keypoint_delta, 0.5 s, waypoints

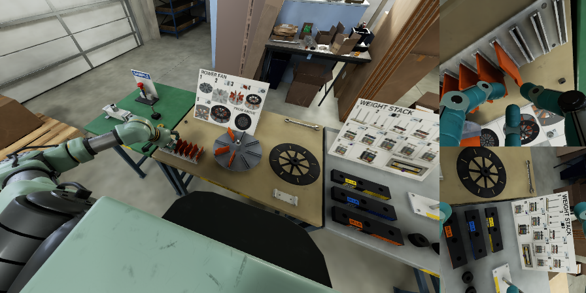R 548 232 136, -4 74 67, 85 -33 42, 142, tips 0 -82 147, 71 41 147, -71 41 147. L -236 577 477, 22 85 48, -91 0 42, 21, tips 0 19 147, 16 -9 147, -16 -9 147. Base. Head 19 52. Camera 677, 0 79 61, 100 0 0

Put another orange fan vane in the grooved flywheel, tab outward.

R500500500i500500500m500500500 L504522508502500499494500504t500500500i500500500m500500500 B500500500
